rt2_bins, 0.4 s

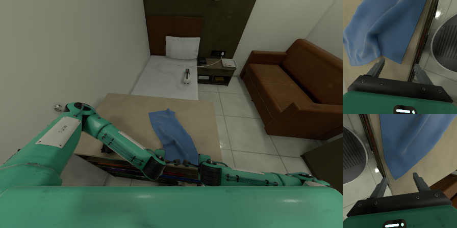R 330 -161 842, 46 -6 -88, 88 -11 47, 74. L 356 55 840, 46 -6 -89, -88 11 -46, 84. Base. Head 0 50. Camera 131 -1 1505, 64 0 -77, 0 -100 0

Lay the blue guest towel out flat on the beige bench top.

0 117 131 102 123 90 128 70 121 128 99 122 89 129 32 128 128 128 128 128
